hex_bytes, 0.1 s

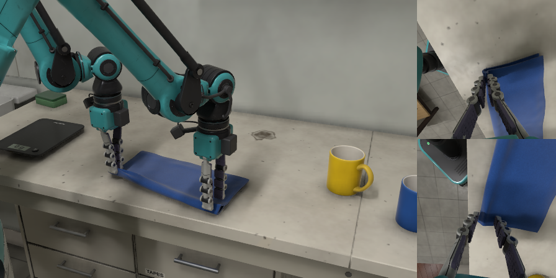R 8 545 854, 0 100 0, 51 0 86, 38. L -233 544 997, 0 100 0, 51 0 86, 6. Camera 582, 0 43 90, 100 1 0

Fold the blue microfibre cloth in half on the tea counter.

7FB80375C800800800AC2800801762800800800ABF
